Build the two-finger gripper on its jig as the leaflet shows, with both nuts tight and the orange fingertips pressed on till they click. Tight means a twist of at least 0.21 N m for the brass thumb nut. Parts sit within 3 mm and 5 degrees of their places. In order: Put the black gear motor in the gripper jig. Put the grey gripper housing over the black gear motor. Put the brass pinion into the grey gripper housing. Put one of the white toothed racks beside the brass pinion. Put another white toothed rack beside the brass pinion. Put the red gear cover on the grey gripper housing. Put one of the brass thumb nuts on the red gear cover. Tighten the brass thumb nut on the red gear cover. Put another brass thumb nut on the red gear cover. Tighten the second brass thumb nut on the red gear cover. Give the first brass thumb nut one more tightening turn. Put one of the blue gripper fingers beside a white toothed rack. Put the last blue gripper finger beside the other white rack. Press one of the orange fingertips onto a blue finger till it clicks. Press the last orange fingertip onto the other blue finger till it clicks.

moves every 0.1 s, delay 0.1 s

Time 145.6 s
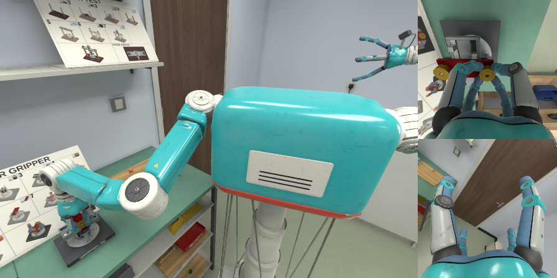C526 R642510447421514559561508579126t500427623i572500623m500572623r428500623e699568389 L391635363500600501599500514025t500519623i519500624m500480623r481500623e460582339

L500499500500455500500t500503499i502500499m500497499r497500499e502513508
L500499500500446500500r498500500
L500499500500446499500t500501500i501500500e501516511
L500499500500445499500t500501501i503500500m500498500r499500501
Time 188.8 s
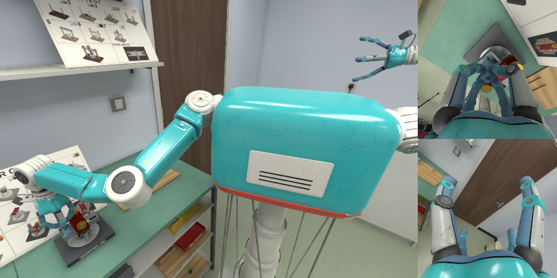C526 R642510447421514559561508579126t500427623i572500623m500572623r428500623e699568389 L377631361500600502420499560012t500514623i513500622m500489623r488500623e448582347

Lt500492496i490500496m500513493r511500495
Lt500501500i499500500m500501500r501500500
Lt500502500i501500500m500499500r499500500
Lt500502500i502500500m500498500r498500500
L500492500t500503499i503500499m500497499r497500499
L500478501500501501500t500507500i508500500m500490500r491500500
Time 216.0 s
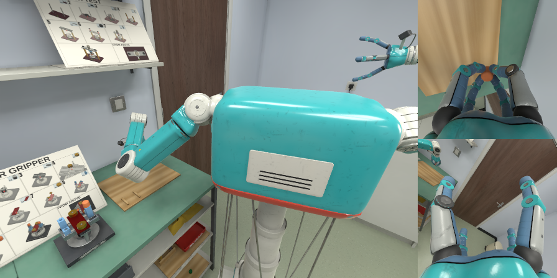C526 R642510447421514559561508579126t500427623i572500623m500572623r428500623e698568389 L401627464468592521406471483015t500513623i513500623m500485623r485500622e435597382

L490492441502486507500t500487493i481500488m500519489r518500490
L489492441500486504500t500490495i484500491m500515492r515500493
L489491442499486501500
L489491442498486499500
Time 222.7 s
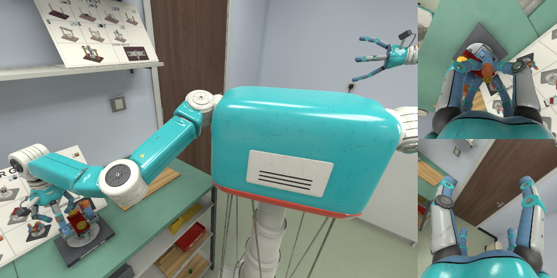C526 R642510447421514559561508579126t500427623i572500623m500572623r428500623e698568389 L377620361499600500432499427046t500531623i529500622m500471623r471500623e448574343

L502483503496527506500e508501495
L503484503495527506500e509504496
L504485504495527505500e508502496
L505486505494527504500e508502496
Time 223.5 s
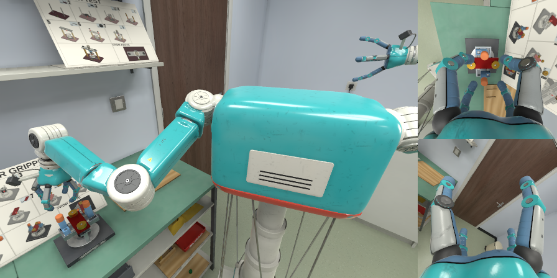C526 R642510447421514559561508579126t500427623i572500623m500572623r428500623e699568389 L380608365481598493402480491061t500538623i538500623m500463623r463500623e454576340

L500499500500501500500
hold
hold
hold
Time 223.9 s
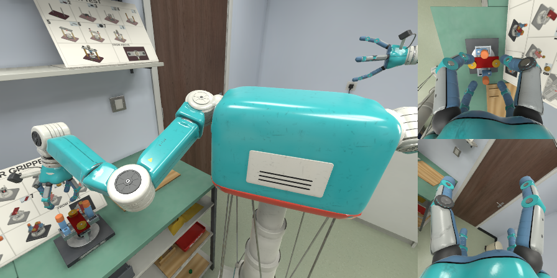C526 R642510447421514559561508579126t500427623i572500623m500572623r428500623e699568389 L381607365481598493402480492061t500538623i538500623m500463623r463500623e454576340

hold
hold
hold
hold
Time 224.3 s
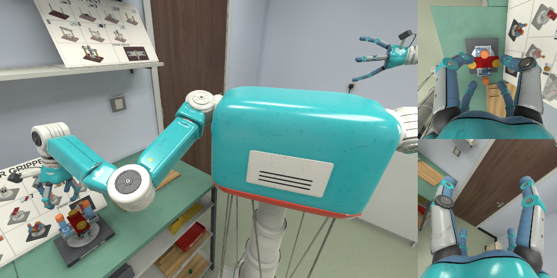C526 R642510447421514559561508579126t500427623i572500623m500572623r428500623e699568389 L381607365481598493402480492061t500538623i538500623m500463623r463500623e454576340

hold
hold
hold
hold
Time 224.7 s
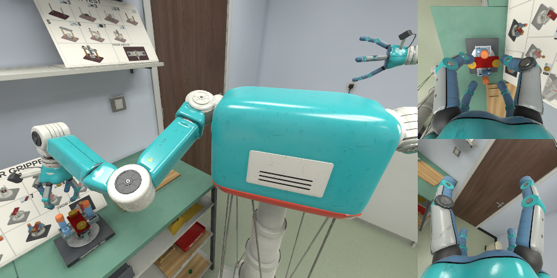C526 R642510447421514559561508579126t500427623i572500623m500572623r428500623e699568389 L381607365481598493402480492061t500538623i538500623m500463623r463500623e454576340

done
